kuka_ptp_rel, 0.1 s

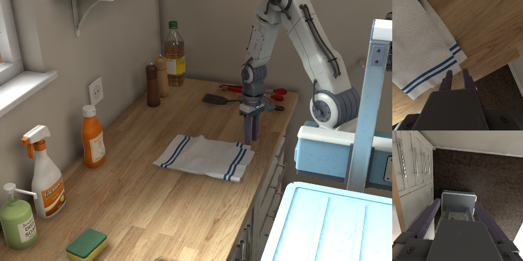R joints -36 22 107 0 52 36, 607 54 1109, 0 0 -100, 0 -100 0, 80. L joints 57 32 132 -1 17 6, 453 452 961, -1 0 -100, 88 -48 -1, 24. Torso joints 813. Camera -1005 106 1850, 81 30 -50, 34 -94 -2

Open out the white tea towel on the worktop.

L: PTP_REL {A1 -0.04, A2 0.16, A3 0.10, A4 0.02, A5 -0.27, A6 0.02}
